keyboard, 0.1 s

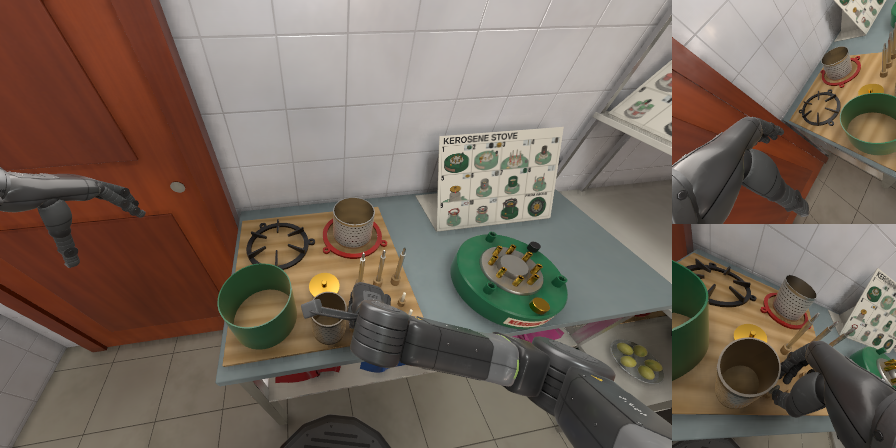R 41 551 259, -13 99 3, 21 0 98, 15, tips 15 32 124, 24 61 125, 6 62 125, -10 40 66, -21 39 60. L -383 319 295, 0 100 1, -34 1 -94, 96, tips 15 12 123, 21 -106 124, 4 -106 125, -13 -107 122, -28 -104 102. Base. Head 5 45. Camera 632, 0 71 71, 100 0 0

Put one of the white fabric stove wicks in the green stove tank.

R> d1 x1
